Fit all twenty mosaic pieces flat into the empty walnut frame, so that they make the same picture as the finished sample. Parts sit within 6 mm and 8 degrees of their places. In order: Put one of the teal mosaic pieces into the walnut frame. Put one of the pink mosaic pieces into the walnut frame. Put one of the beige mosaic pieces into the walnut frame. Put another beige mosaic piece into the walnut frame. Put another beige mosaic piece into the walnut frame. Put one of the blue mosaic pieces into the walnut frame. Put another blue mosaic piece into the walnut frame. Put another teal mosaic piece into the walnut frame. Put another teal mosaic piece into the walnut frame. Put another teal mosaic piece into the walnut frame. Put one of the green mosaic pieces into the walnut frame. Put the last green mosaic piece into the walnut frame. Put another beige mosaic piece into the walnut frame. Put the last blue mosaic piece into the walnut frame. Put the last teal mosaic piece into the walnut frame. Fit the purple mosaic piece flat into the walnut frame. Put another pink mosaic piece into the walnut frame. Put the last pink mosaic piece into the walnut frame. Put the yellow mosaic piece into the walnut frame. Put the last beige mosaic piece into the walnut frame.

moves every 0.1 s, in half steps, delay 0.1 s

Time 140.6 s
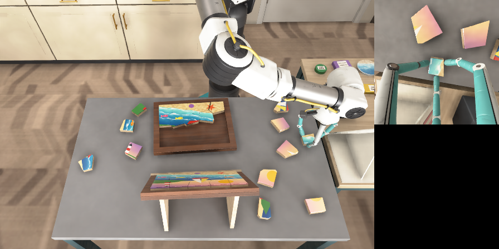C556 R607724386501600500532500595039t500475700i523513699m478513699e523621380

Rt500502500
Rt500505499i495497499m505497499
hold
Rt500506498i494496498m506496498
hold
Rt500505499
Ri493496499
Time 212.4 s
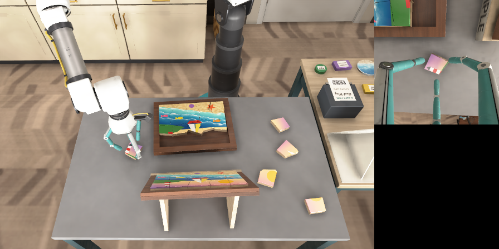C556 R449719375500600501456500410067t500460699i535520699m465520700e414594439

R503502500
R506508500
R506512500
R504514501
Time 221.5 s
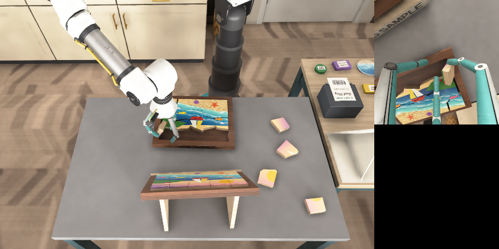C556 R480717387500600500436500577050t500469700i528519700m474515699e418596430

R499498510500478500500i495500499
R500498508i496500499
Ri496500499
R502498504500498500500i497500500
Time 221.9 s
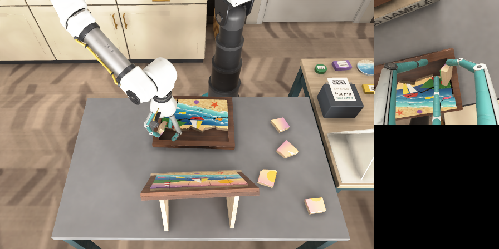C556 R479717388500600500429500571049t500469700i526517699m474515699e417596431

hold
Ri497500500
hold
R500496503500502500500
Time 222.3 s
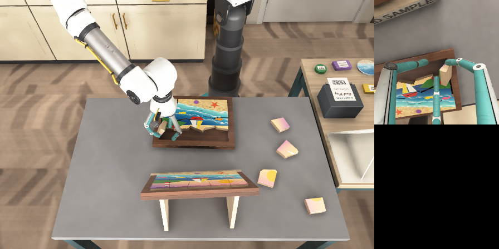C556 R479717388500600500429500570048t500469700i525516700m474515699e417596431

R499496501500508500500i498501499
R494496500500518500500
R491496497500526500500i499501499e496506510
R487496496500532500500e496504510
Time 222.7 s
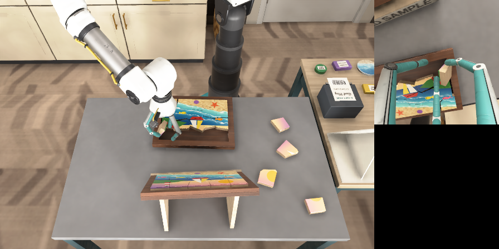C556 R479716388500600500433500574047t500469700i525515699m474515699e417596431

R487496496500536500500i500501500
R487496496500538500500
R487496496500538500500i501501501
R487496499500538503500i501500501
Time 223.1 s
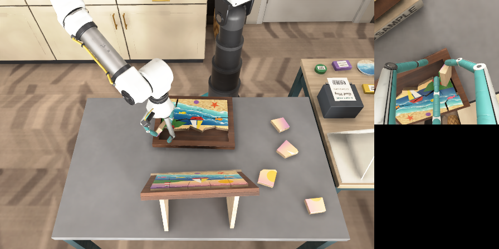C556 R476716387500600500451500587048t500469700i525516699m474515699e417596433

R489494503500538506500
R493494507499536510500i501499500
R496494510497536511500
R497494511496536513500
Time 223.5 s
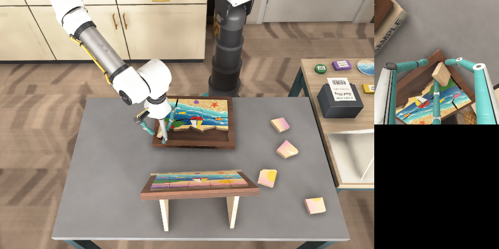C556 R474716387497600500472499596048t500469700i526515700m473515699e417596432

R497494509496536513500
R499494510496536513500
R502496510495536514500
R500496511495538514500
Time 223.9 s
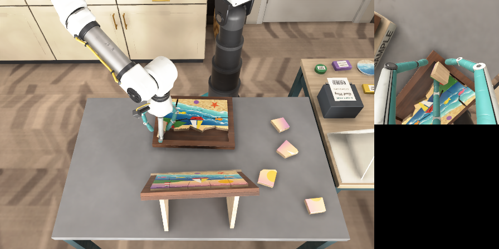C556 R473715388488599499497500600049t500469700i527515700m473515699e418596430

R502494513493538513500
R503494511493536513500
R503494511490536513500
R503496511490536513500
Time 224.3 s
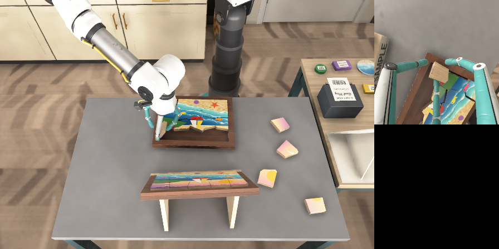C556 R472714390480598498519506598049t500469700i527515700m473515699e419598427

R505496513490536513500
R505496513490536513500t500501500i499500500m501500500
R505496513488536513500
R507496513488536513500m500500501
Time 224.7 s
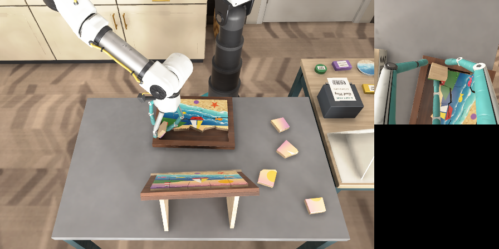C556 R472714391473596498537513592048t500470700i526515700m474515699e422600423

R509498514488536513500t500505499i494496499m505497499
R510498512488536513500t500501500i499499500m501500500
R512500511488532510500t500501500i498499500m502499500
R510498510488528510500t500505499i494497499m506496499
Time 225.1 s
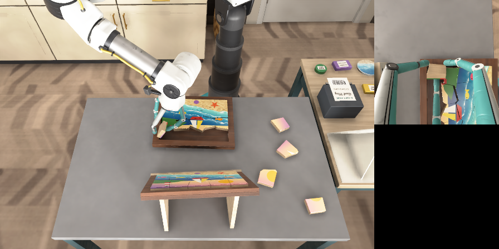C556 R473714393466594497555523580042t500473699i523513699m476514699e425603418

R509498508490522507500t500501500i499500500m501500500
R506498505492516506500i501501500m500500501
Rm498501501
R502498504499504501500
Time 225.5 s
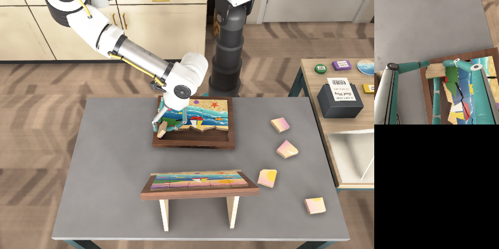C556 R474714394461592496564530571040t500474699i522513699m477513700e427604415

hold
hold
hold
R503498500503496500500m502499499
R504500498507494501500t500505499i494496499m507496498
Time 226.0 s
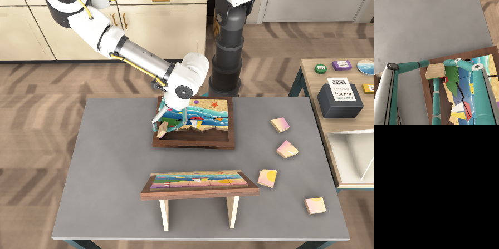C556 R474714394461592497564530571040t500473699i523513699m477513700e427604415

R507500496510492501500t500502500i499499500m502499500
R507502496511490503500t500504501i497498501m503498501
R507500496511490503500t500503501i498499501
R506500497511490503500t500504499i495497499m505497499
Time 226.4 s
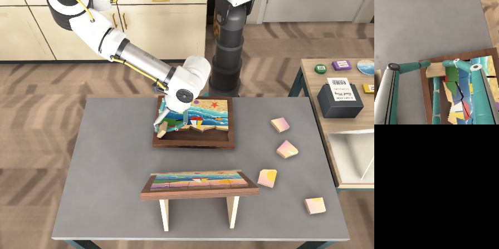C556 R475714393460592500560526575032t500477700i520511700m481511700e429606413

R506500497510492504500t500502500i498499500m502499500
R504500498509494503500t500503499i497498499m503498499
R503500500t500506499i493496498m507496498
Rt500511497i487493496m513493496
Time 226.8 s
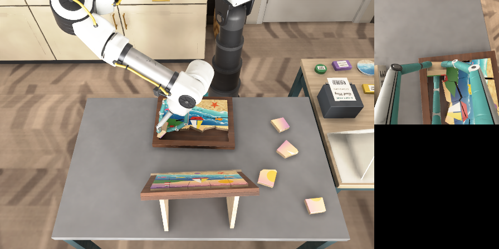C556 R476715392458591504556523580024t500481699i516509699m484509699e431607411

Rm512493496
Rt500506498i492497497m512493495
Ri493500498m514491494
Ri493501498m515491494
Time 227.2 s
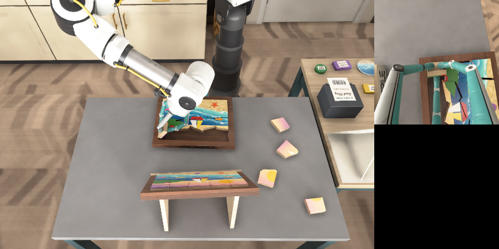C556 R476715392458591504556522580014t500487697i510503697m485509699e431607411

Ri493502499m514491495
Ri493503498m512491495
hold
hold
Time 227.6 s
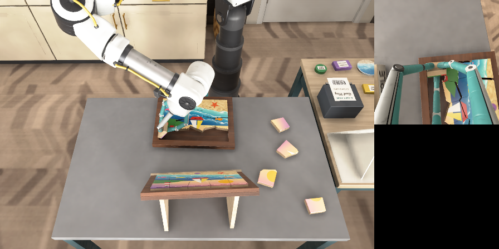C556 R476715392458591504556522580014t500487697i510503697m485509699e431607411

R504494501
R504490501i493503499m513491495
R508484500
R508478500
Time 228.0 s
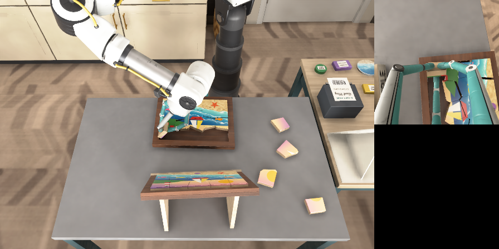C556 R476714392458591504556522580014t500487697i510504697m484509699e431607410

R510472498
R510466498i493504499
R508460500
R507460501t500504498i494498497m514493495
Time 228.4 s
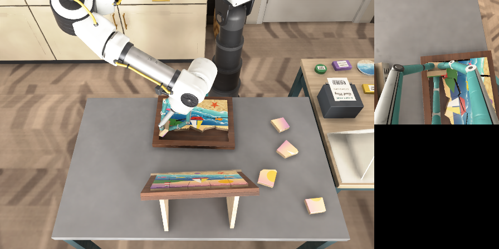C556 R478709392458591504556522580014t500488697i509504697m484509699e430606411

R506472503
hold
Rt500504499m513491495
Ri493502499
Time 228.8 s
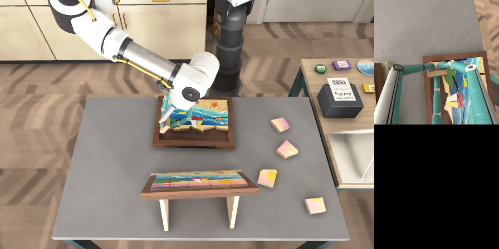C556 R478705392458591504556522580013t500488697i509502696m485510699e430605411

hold
R499496501e497486503
R493496502497502494500
R486494500495506490500m512490495
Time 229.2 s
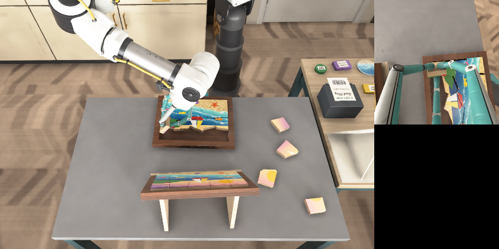C556 R478705391459591504556522580013t500488697i509502696m485509699e430604411

R475492501492508482500
R467488499491512475500i493503498
R460488498489514471500i494503499m513491495
R458488501489516468500
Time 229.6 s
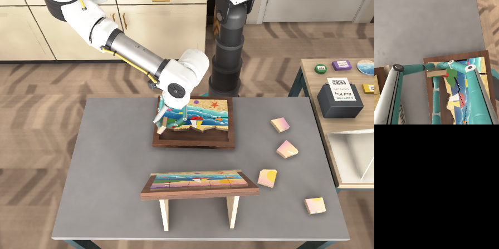C556 R474705391469595502563519576013t500488697i509502696m484508699e421597423

R456490500488516466500
R455492501488516466500
R453496500488516466500e464462614
R453500500488516466500
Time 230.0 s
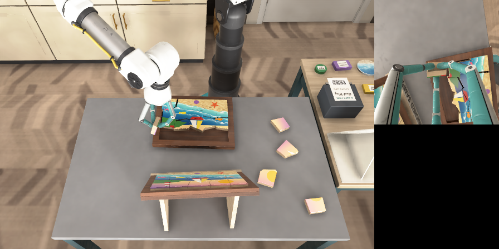C556 R468704390489599498573510568013t500488697i509503696m484508699e413589442

R456502500486516465500
R456504503486516465500
R455506501488516466500
R455510501488516466500i493503498
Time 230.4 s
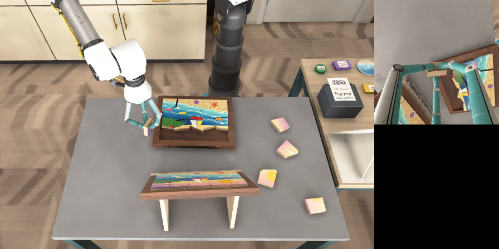C556 R461705389509599491580498560013t500488697i509503696m484508699e410585459

R455518501488516466500
R456526503486518465500
R456534503486518468500
R458538504486518468500e498592581
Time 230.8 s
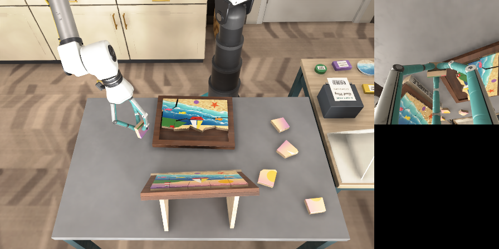C556 R454708389528594483584485552013t500488697i509503696m484508699e408590473

R458540504486516468500
R460540504488516466500
R466538504488514469500i493504499
R472534504489514473500
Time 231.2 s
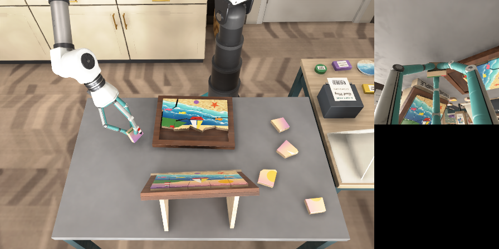C556 R447715388544586472584471545013t500488697i508503696m484508699e409608486

R480526503490510479500i495499498m514493495
R487520505493508485500
R493514502495506490500
R499508501498504493500
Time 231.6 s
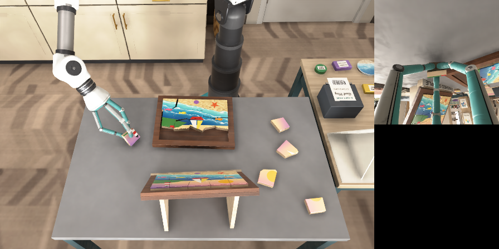C556 R444720388553577465583462542013t500489697i509502696m485509699e412618492

Ri494501499m512491496
Ri493502499
R503498500
hold
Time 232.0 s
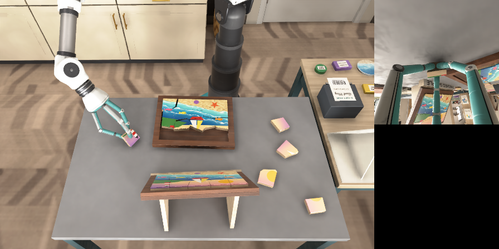C556 R444720388554576464582461541013t500489697i509502696m484509699e412620493

Rm513491495
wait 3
R503498497i494502498
hold
hold
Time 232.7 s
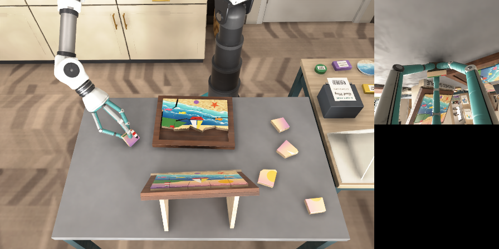C556 R444720388554576464582461541013t500489697i509502696m484509699e412620492

Ri493503499
hold
hold
Rt500502500i497501499m507495498
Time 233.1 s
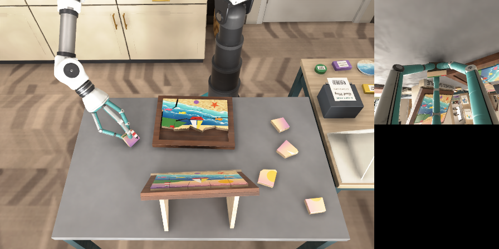C556 R444720388554576464582461541013t500489697i508502697m484509699e412620492

Rt500499500i500500499m501500500
Ri501500500m499501500
Rt500498500i502501500
Rt500499500
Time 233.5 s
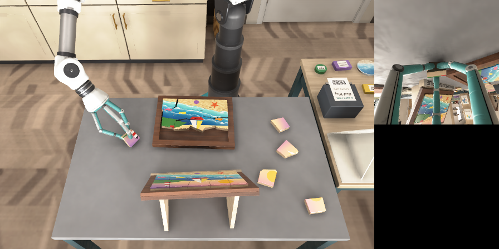C556 R444720388554576464582461541016t500487697i509502696m482510700e412620492

hold
Rt500498500i501502500m498501500
R500496503
R496496507t500495501i506504501m496502500
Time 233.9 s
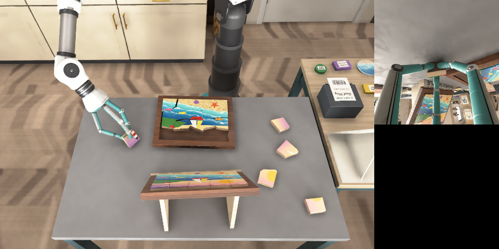C556 R444720388554576464582461541020t500485697i511504696m481511700e412620492

R490496510t500494502i507505502m498501500
R488494513t500491502i509507503m497502500
R483494515t500492501i508506502m497502500
R483492515t500494501i506505501m497502500
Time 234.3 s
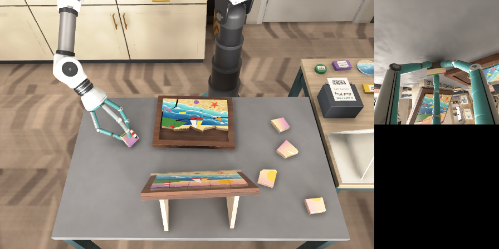C556 R441720390554576464582461541037t500475699i521511699m477513700e413619494

R482488516t500493500i507505500m495503500
R483482515t500495500i504503500m497502500
R485478513t500492500i506504500m494504500
R489474512t500496500i503502500m497502500
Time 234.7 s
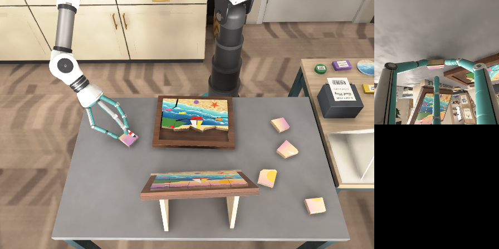C556 R438718392554576464582461541050t500469699i527515699m473515700e413618496

R492472509t500493500i506504500m494504500
R496476507
R500484503
hold
